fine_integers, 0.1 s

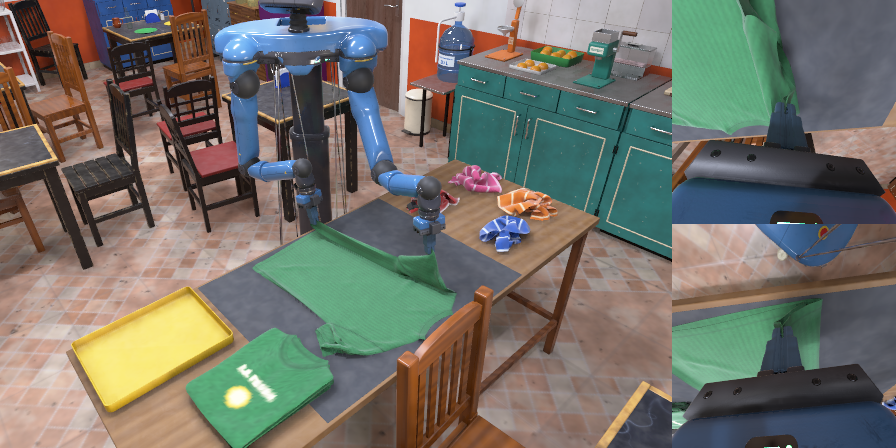R 282 31 866, 16 16 -97, -71 70 0, 3. L 592 440 949, 13 6 -99, -39 92 0, 3. Base. Camera 1965 186 1981, -83 -3 -56, -2 100 -3
28170,3055,86616,-11280,27064,1269,268,59230,44008,94893,-6005,29460,453,264,0,0,0

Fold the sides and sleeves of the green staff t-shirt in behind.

28187,3061,86589,-11284,27064,1268,19,59531,43729,94854,-7260,28961,214,0,7,-6,-3
